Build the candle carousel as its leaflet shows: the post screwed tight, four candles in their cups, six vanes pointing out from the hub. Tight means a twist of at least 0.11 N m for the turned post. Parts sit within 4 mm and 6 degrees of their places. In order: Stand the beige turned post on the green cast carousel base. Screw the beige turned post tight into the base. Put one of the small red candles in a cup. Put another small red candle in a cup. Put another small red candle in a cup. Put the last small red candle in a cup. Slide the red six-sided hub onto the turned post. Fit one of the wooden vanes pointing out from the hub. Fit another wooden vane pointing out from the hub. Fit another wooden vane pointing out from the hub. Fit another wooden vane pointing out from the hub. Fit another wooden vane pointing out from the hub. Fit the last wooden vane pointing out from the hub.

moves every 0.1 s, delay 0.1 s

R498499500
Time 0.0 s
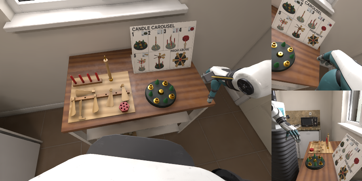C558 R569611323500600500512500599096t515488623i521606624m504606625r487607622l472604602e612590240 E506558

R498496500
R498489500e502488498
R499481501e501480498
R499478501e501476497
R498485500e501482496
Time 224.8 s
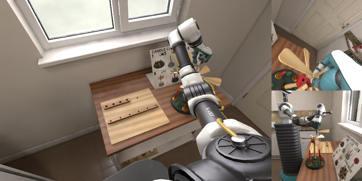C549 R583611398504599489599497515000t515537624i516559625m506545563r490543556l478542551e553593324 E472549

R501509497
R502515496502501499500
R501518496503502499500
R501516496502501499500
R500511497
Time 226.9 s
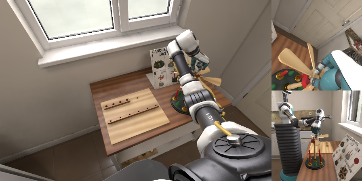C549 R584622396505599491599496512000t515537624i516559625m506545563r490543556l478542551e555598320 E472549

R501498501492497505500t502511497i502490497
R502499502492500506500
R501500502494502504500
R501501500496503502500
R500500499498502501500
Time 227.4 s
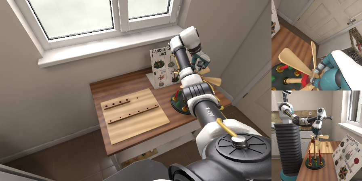C549 R584623397497598479599506514000t515537625i516560626m506545563r490543556l478542551e552592325 E472549

hold
hold
hold
R499501498
R498505498
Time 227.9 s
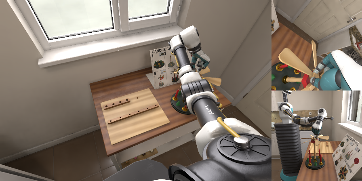C549 R584623397496597477599507512000t515537625i516560626m506545563r490543556l478542551e551590326 E472549

R498508498500500499500
R499507498
R500503498501500499500
R500499498
hold
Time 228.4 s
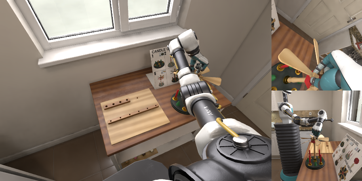C549 R584627397497597478599506512000t515537625i516560626m506545563r490543556l478542551e551592325 E472549

hold
hold
Rt501505498i501494498
R500497498t501500500i500499500
Rt500498500i500502500
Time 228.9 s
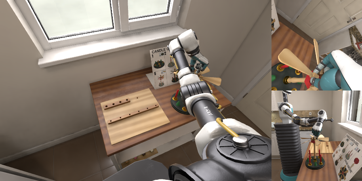C549 R584627397497598478599506512001t515537625i516560626m506545563r490543556l478542551e551592325 E472549

R500496498t500496500i500504500
R500492499i500504500
R500485501t500496500m500500501
R502472502i499500500m500501503r500499502l500500503
R504460501502500500500t500498500m500499506r500498506l501498505
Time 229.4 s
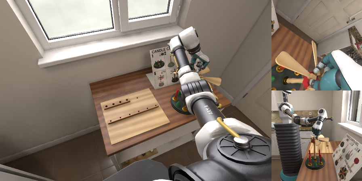C549 R584623398497598478599506512008t515532625i516564626m506545563r490543556l478542551e551591326 E472549

R507447499504501499500m500497506r500498504l501497504
R511441496505501499500m500499506r500498506l501498504
R524444494510503498500m500501504r500499505l500500503
R537457492515504498500m500501503
R545474490517505497500m500500502l500500502
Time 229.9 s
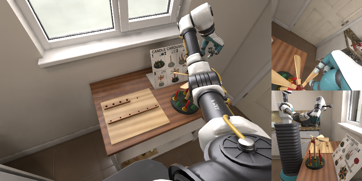C549 R593597398499599490600502510008t515531625i516563626m506544572r490540564l478540558e556583329 E472549

R544488491517505497500r500500501
R532497494514504498500m500500502
R518498497509502499500
R507498498504501500500m500500501
R501498499
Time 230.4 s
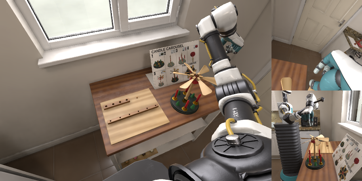C549 R609593397503599513600497503008t515531625i516563626m506544574r490540566l478539559e577583318 E472549

hold
hold
hold
hold
hold
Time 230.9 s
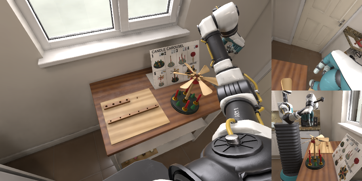C549 R609593396502599513600497503008t515531625i516563626m506544574r490540566l478539559e579583317 E472549

hold
hold
hold
hold
hold
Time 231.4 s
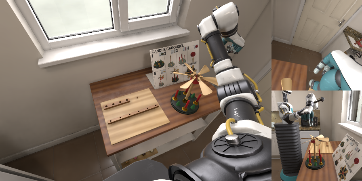C549 R609593396502599513600497503008t515531625i516563626m506544574r490540566l478539559e579583317 E472549

hold
hold
hold
hold
hold
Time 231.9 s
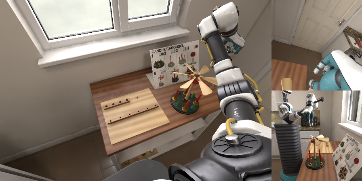C549 R609593396502599513600497503008t515531625i516563626m506544574r490540566l478539559e579583317 E472549

done
